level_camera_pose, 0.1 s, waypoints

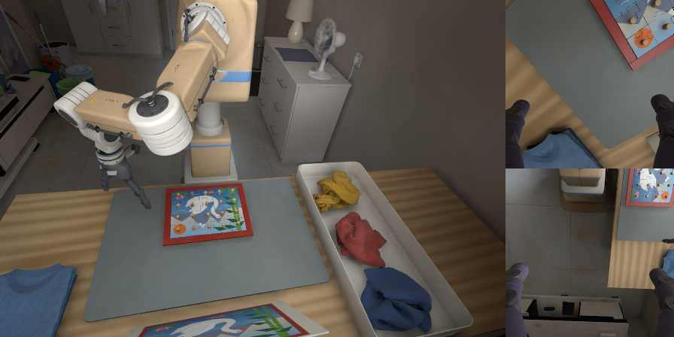R -390 189 858, 0 100 0, 19 0 -98, 126, tips 0 -74 146, 0 74 147. L -312 601 494, 0 100 0, 93 0 -38, 126, tips 0 75 146, 0 -74 147. Base. Camera 805, 7 68 73, 100 -10 0
R402547464500600500519500402126t500500500i500500500 L422650373500600500593500462126t500500500i500500500 B500500500

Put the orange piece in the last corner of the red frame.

done
